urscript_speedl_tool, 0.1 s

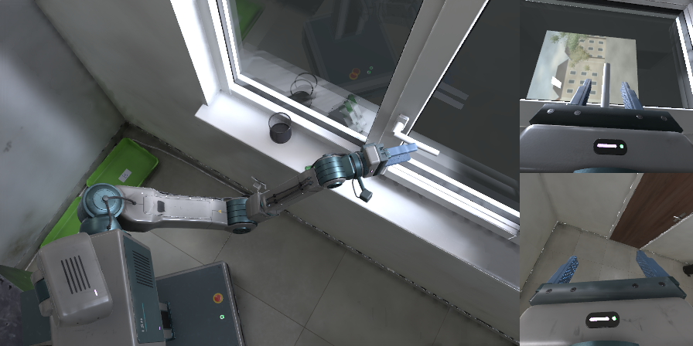R -4 995 -387, 64 66 -40, -26 -31 -92, 110. L 317 1107 436, 97 2 24, -2 100 -1, 55. Camera 1546, -6 94 33, 100 6 0

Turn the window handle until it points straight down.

speedl(in_tool([-0.002, 0.005, -0.002, 0.00, 0.00, 0.00]), a=5) # right
rq_move(0) # right
speedl(in_tool([0.005, -0.002, -0.002, 0.00, 0.00, 0.00]), a=5) # left
rq_move(127) # left
